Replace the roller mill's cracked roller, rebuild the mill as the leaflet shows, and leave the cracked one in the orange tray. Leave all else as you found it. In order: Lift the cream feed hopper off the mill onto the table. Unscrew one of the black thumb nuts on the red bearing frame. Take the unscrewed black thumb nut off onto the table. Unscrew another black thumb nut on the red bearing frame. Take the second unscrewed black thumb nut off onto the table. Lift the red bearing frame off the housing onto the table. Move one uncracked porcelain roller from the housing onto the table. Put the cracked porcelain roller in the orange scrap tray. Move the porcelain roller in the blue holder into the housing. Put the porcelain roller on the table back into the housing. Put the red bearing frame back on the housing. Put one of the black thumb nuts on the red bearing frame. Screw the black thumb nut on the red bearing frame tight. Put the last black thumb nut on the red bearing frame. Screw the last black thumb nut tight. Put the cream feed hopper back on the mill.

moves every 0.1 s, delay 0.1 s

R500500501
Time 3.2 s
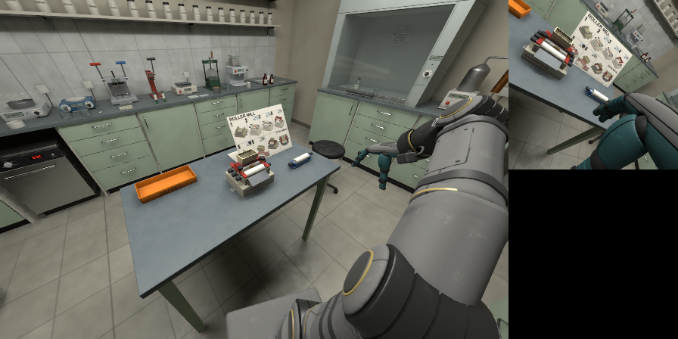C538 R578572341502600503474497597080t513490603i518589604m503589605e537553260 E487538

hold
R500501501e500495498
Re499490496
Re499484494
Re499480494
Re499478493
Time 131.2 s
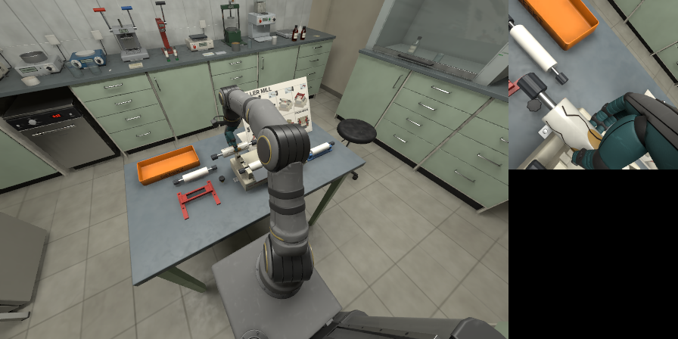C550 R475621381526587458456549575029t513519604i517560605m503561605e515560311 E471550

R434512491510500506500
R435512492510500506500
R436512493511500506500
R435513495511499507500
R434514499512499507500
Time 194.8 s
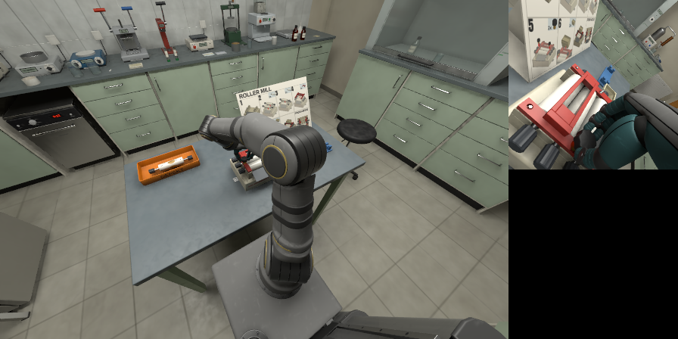C550 R493623370502600499593499536020t512523604i518556605m503555605e517554302 E471550

R500500501499560498500t502505499i500496499m500498500
R500500501499542499500t500499500i500501500m500501500
R500499501499509499500
R501499501499474500500t500498500i500501500m500502500
R500499500499448500500t500498500i500502500m500502500
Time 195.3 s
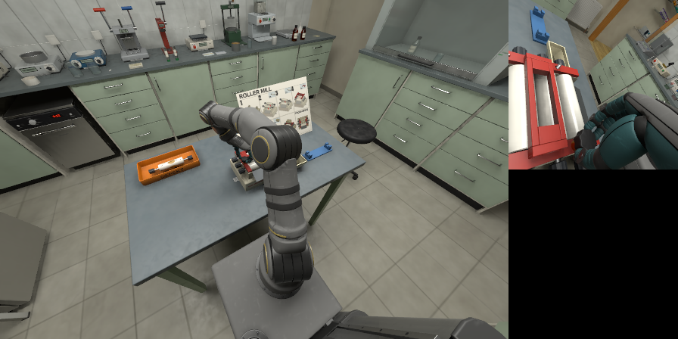C550 R493623368502600498594498465023t512522604i518558606m503557605e512563315 E471550

R500499500499434500500t500496500i500503500m500504500
R500499499500430499500t501493501i500506500m500507500
R501500499500429499500m501506500
R501500499500429499500t501496500
R501500499500429500500
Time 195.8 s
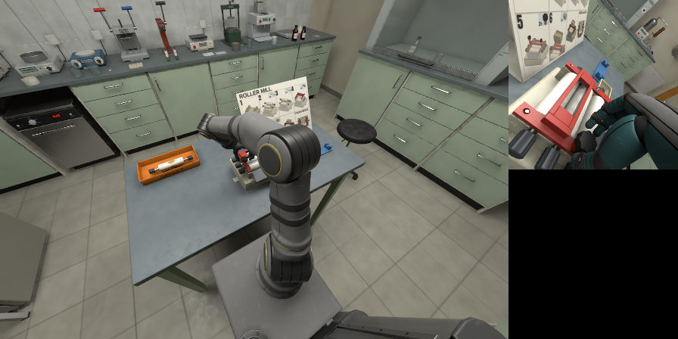C550 R493623370503600499588498547035t512516605i518563606m503564605e516553298 E471550

R500500500500432500500
R500500500500436501500
R500499501501442501500
R501497502501448501500
R501497503502453501500
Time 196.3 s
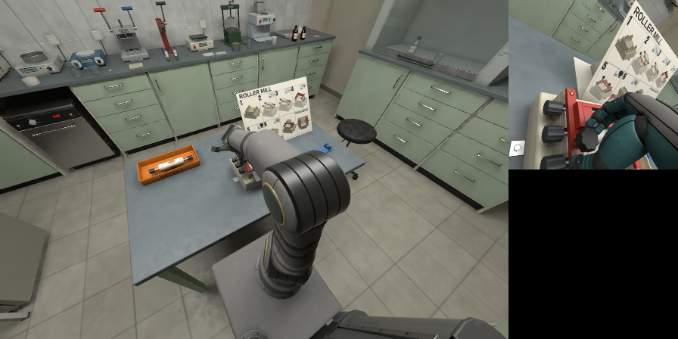C550 R491624370503600500513500599038t513514604i518565606m504565605e517548277 E471550

R501497504502456501500
R501499503501456501500
R500499503501455501500
R499499502501453501500
R499498502501452501500
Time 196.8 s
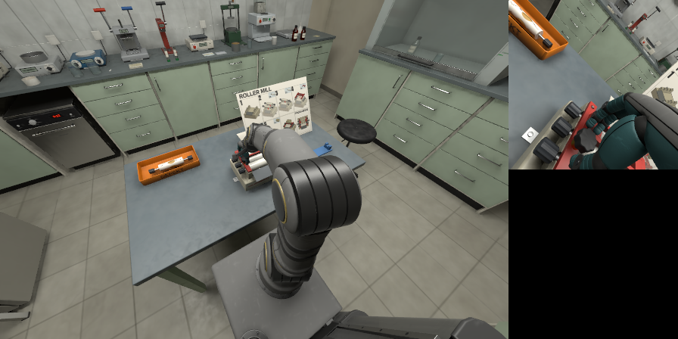C550 R490623370501600502451499587038t513514604i518565606m504565605e519548277 E471550

R499498502501451501500
R500499502501449501500
R500500501500447501500
R500500501500442500500
R500500501500437500500e505518551
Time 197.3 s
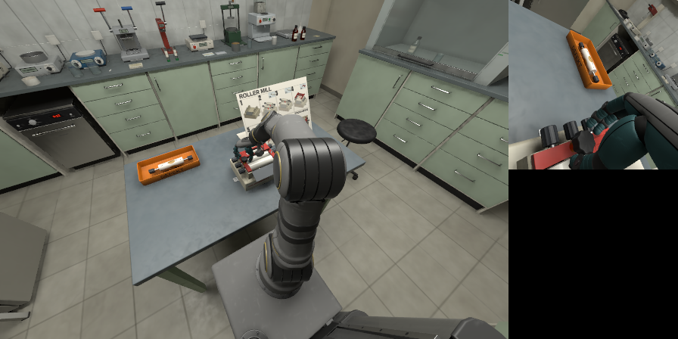C550 R488623369499600503406498535038t513514604i518565606m504565605e520550290 E471550

R501500501500433500500
R501500500499431501500
R501500500499430500500
R500501500499433500500t500503500i500496500m500496500
R500501500499447500500t500509500i500490500m500491500
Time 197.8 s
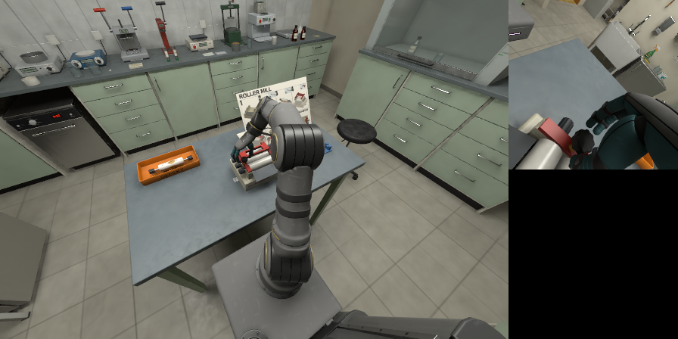C550 R489623367497600501416498445038t513514604i518565606m504565605e521559310 E471550

R499500500499464500500t500502500i500498500m500499500
R500500500500481500500t500507499i500495499m500498499
Rt500503500i500495500m500495500
R500500500m500495500
Rt500498500i499500500m500495500
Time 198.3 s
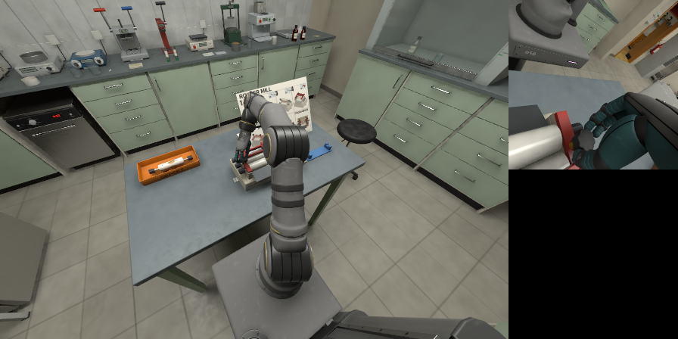C550 R490623366497600499454497411025t513521604i518557605m504559605e518565319 E471550

Rt500502500i499497499m500500499
Rt501508498i499493498m500499499
R500500500500515500500t501513497i500490497m500498499
R500500500500536500500t501513497i500489497m500497499
R500499500500556500500t501513497i500489497m500497499
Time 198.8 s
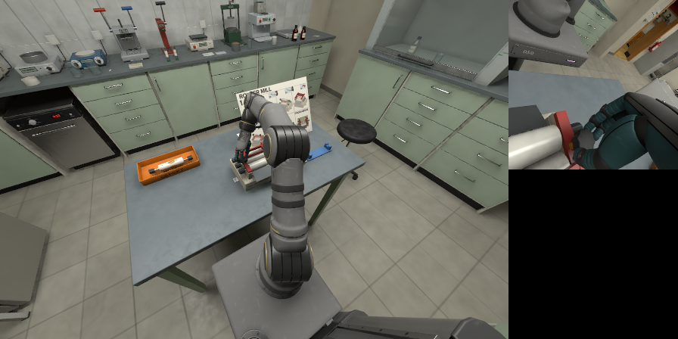C550 R490623366497600499448498415021t512522604i518556605m504555604e518565318 E471550

R500499500500567500500
R500499501500570500500
R501499501500570500500t503514497
R501500501500567501500
R501500500500563501500
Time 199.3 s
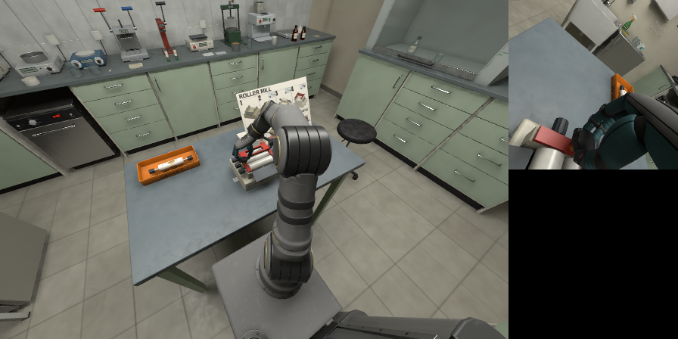C550 R488623368498600502400498490020t511522604i519555605m503554604e521554303 E471550

R501500500500558501500
R501500500500554500500
R501500500500551500500t505513496
R501500500500549499500
R500500500500547499500
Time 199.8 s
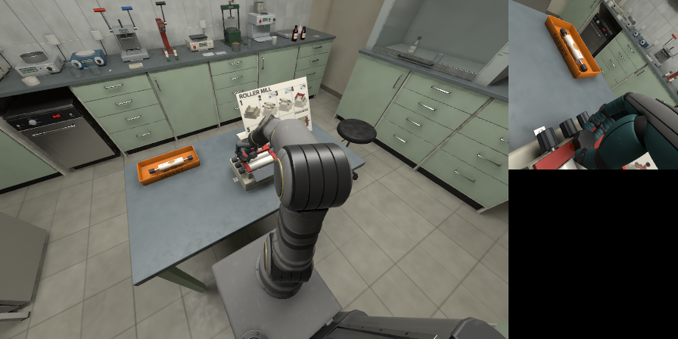C550 R489623370500600502424498565020t511522604i519556606m503554604e520548284 E471550

R500500500501546499500
R499500500501545500500
R499500500501543500500i498488496
R499500500501543500500
R499501501500546499500
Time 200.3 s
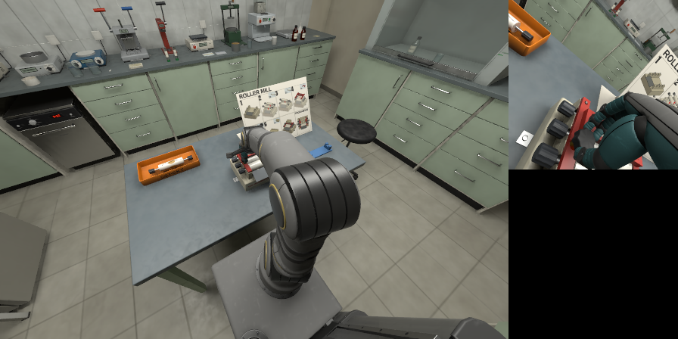C550 R490623371501600502479498598020t513523604i518556606m503554604e518548275 E471550

R499500501500550498500
R499500502501557498500
R499500502501563498500
R500499503502568498500
R500499503501571498500e501519569
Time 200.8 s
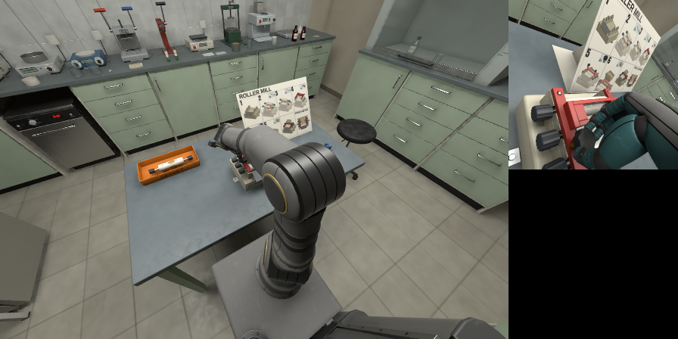C550 R492624371502600499553499585020t513523604i517557605m503555604e517548282 E471550

R500500502501572498500
R500500502500572498500
R500500502500572498500
R500500502499569498500t503509498i500492498
R500500502499555499500t501503500i500497500m500499500
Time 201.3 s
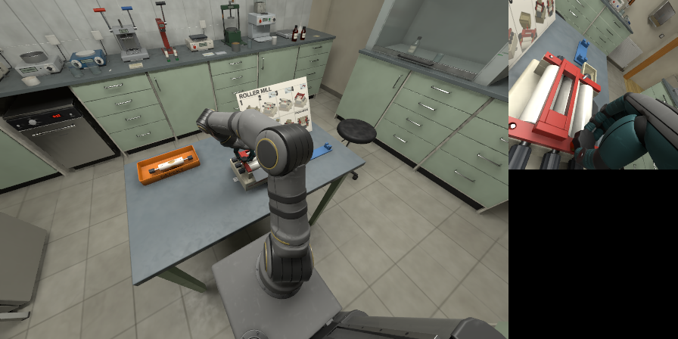C550 R493623369501600498600499500020t512522604i517556605m503554604e515557307 E471550

R500500502499534499500t500499500i500501500m500501500
R500500502499498499500t500499500i500501500m500501500
R500500501499465499500t501498500i500502500m500502500
R500500501500442500500t501498500i500502500m500502500
R501500501500432500500t501494500i500506500m500506500
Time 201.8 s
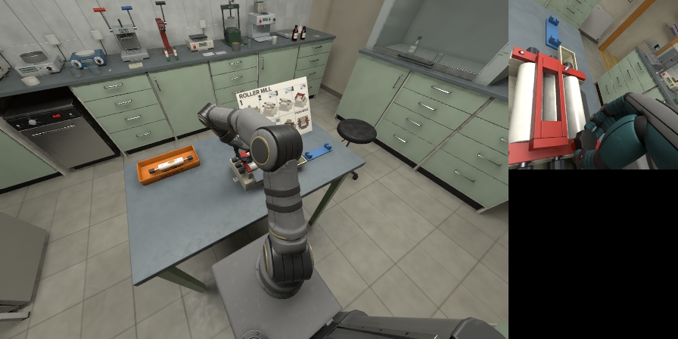C550 R493624369502600497599498485025t512520604i518558606m503557605e512562313 E471550

R501499500500429500500m500508500
R500499499500429499500
R500499499500429499500
R501500499500430500500m500501501
R501500500500433500500t500499501
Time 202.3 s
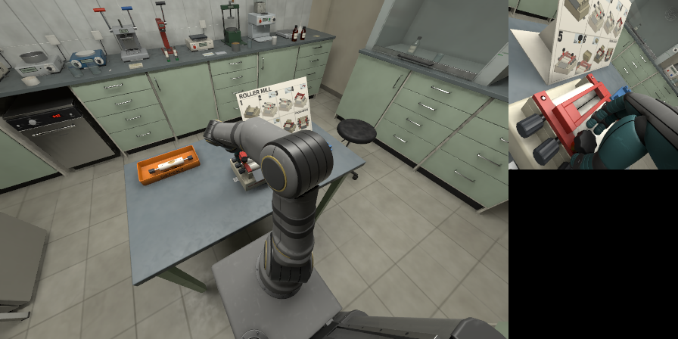C550 R492624371503600500566498575037t513515604i518564606m503565605e517550292 E471550

R500499500500437501500
R500498502501444501500
R500497503502451501500
R501497503502456501500
R501498503501458501500
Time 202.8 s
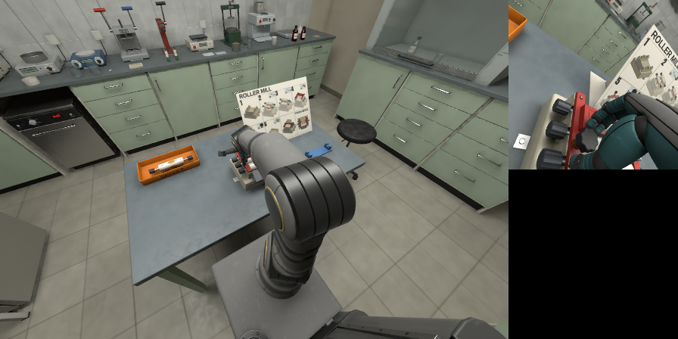C550 R490624370503600501489499599038t513514605i518564606m503565606e517548275 E471550

R501499503500458501500
R501500502500456501500
R500499502501454501500
R499499502501452501500
R499498502501450501500
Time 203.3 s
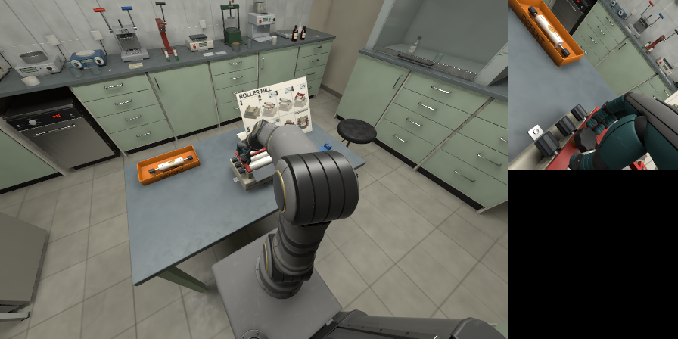C550 R489624370501600502434499575038t513514605i518564606m503565606e520548279 E471550

R499499502501449501500
R500500501501446501500
R500500501500441501500
R501500501500437500500e505519551
R501500501499433500500
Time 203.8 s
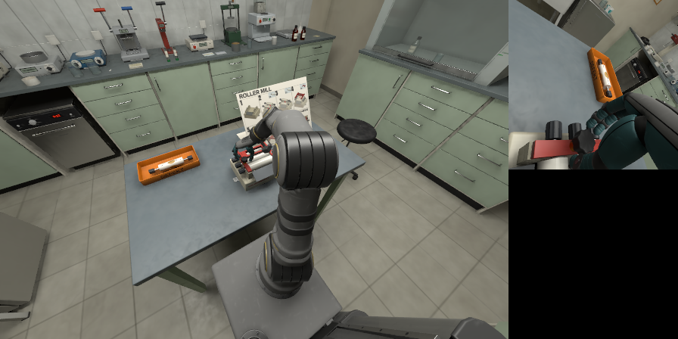C550 R488623368498600503400498509038t513514605i518564606m503565606e520551294 E471550

R501500500499431500500
R501500500499429500500
R501500500499434500500t500505500i500495500m500495500
R500500501499449500500t500511500i500490500m500490500
R500500500499467500500t500504499i500498499m500498499
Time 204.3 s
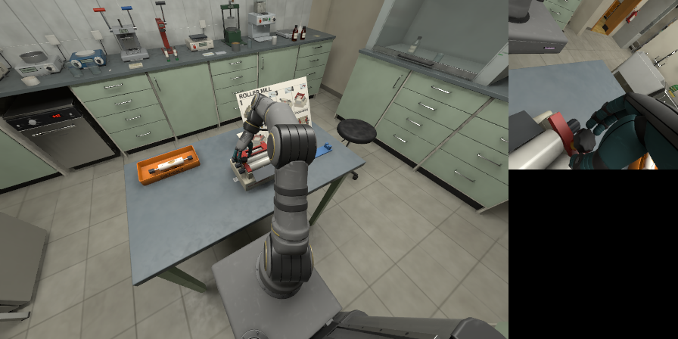C550 R490623366497600500436498423033t513516605i518562606m503563606e520562314 E471550

R500500500500483500500t501509498i500495499m501497499
Rt501511497i500493498m501497499
Rt501508498i500494499m500497499
R500500500t500505499
Rt500506499i500494499
Rt500507499
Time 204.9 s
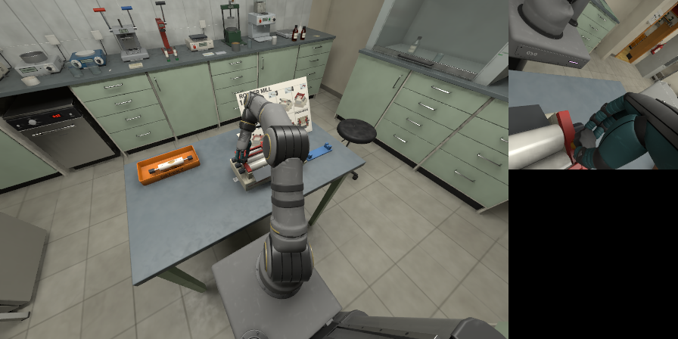C550 R490623366497600499454498411022t513523604i518558605m503557604e518565319 E471550

R500500500500516500500t500508498m500499500
R500500500500538500500t500509498i500493499m500498500
R500500500500557500500
R500500500500567500500t502510498i499492498m500497500
R500500500500570501500
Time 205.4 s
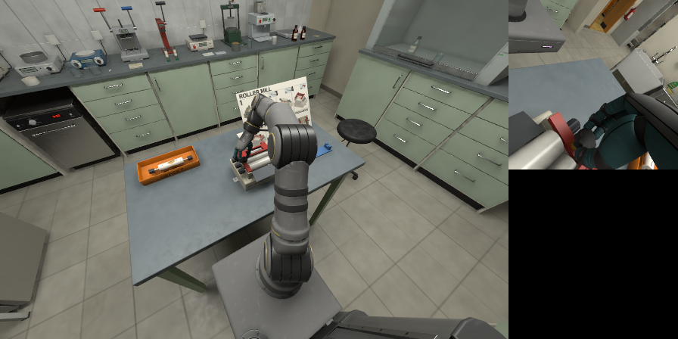C550 R489623367497600500422498438021t512523604i519557605m503557605e520561314 E471550

R500500501500570501500t502512497i499492498
R500500501500567501500t502514496i499491498
R500500501500563500500
R500500501500558500500i499492498
R499500501500553500500
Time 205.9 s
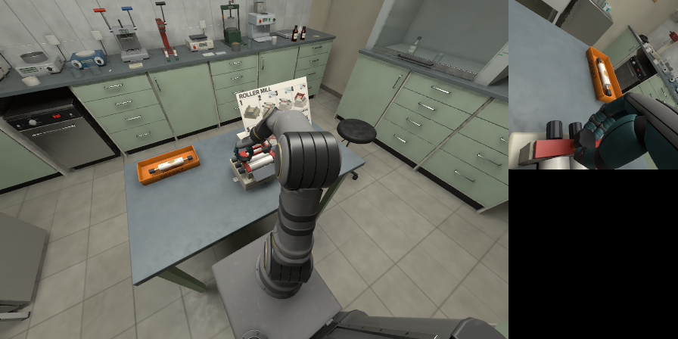C550 R489623369499600502404498528020t512523604i518557605m503556605e521551294 E471550

R500500501501550500500
R499500501501548500500
R500500501500547500500
R499500501500545500500
R499500501500544500500
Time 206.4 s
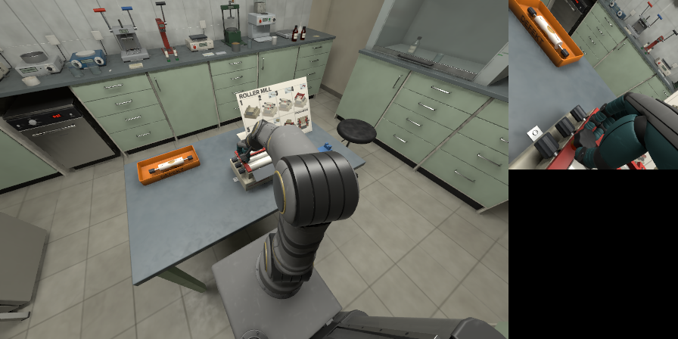C550 R489624370501600502445499583020t512524604i518557605m503556605e520548279 E471550

R499500501501543500500t504512496i499490497m501498499
R499500501501544500500
R499500501501547500500
R499500501500551500500
R500500502501558499500
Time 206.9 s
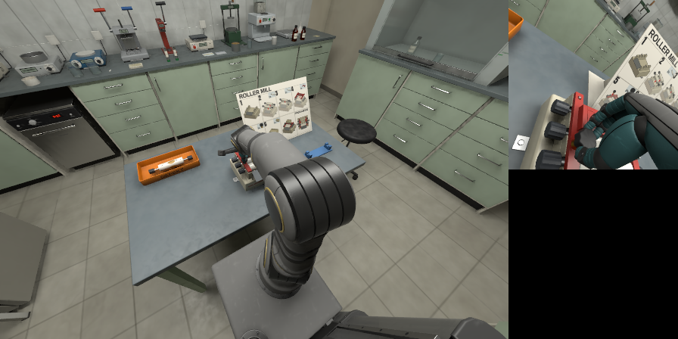C550 R490624370502600501504499600020t512524604i518557605m504557605e517548275 E471550

R500499502501564499500
R501499502502569499500e504511560
R501499502501571499500
R501499502501573499500
R501500501500573499500
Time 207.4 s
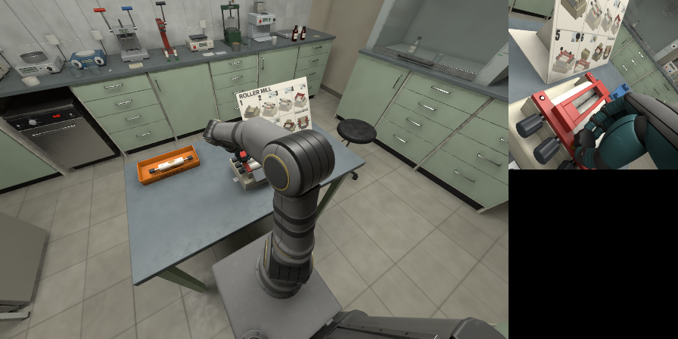C550 R492623370502600500581499558020t512523604i518557605m504556605e518550292 E471550

R501500501499573499500
R501500501499570499500t503510498i499493498
R501500500498556499500t501503500i500498500m500499500
R501500500498535499500t500499500i500501500m500501500
R500500500498498499500t501499500i500501500m500502500
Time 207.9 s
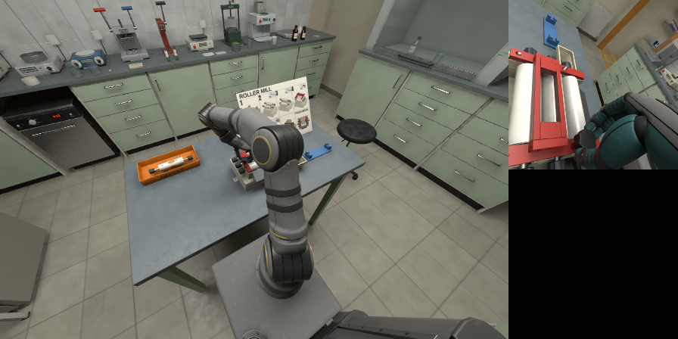C550 R493623368501600498595498469022t511522604i518557605m504557605e513562314 E471550

R500500500499465500500t501498500i500502500m500502500
R500500499500442500500t501498500i500503500m500503500
R500499499500432500500t500494500i500506500m500505500
R501499499500429500500t500494500m500505500
R501499499500429499500t501495500m500504500
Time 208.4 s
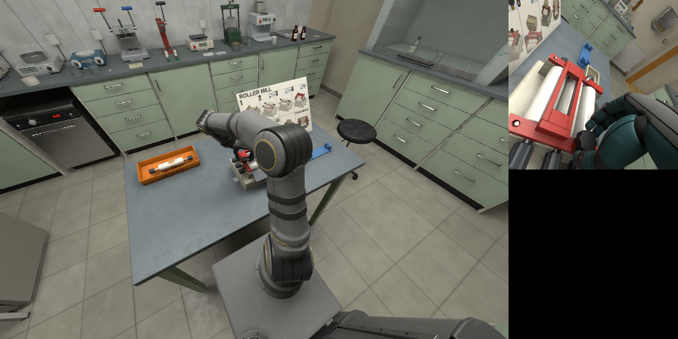C550 R493624370502600499597498524031t512518604i518562605m504561605e514557306 E471550

R501499499500429499500
R500499499500430499500
R500500500500433500500
R500500500500438501500
R501499501500445501500
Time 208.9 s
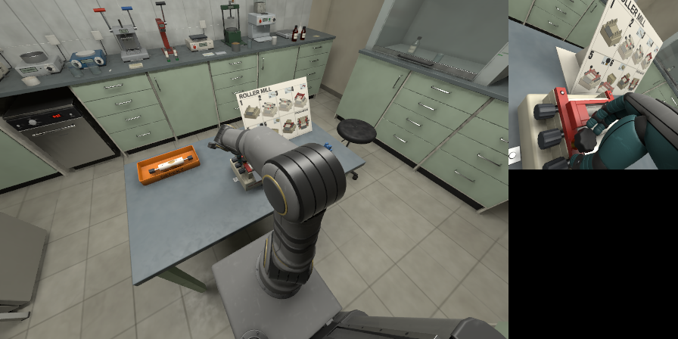C550 R491624371504600500533499594037t513515604i518564605m504564605e517548282 E471550

R501497503501451501500
R501497503501456501500
R501498503501458501500
R501499503501458501500
R500499502501456501500
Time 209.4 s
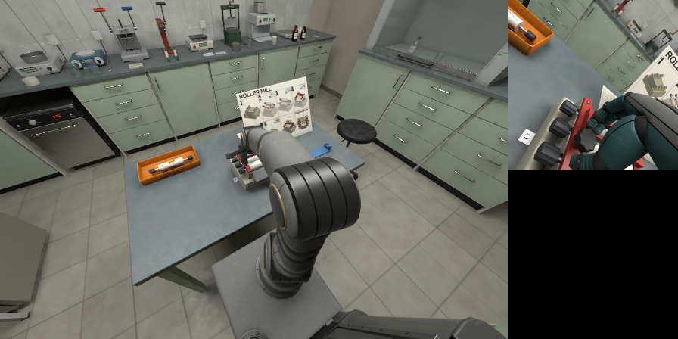C550 R490624370502600502467499594037t513515604i518564605m504564605e518548275 E471550

R499499502501453501500
R499499502501452501500
R499499502501450501500
R500499502501449501500
R500500501500446501500
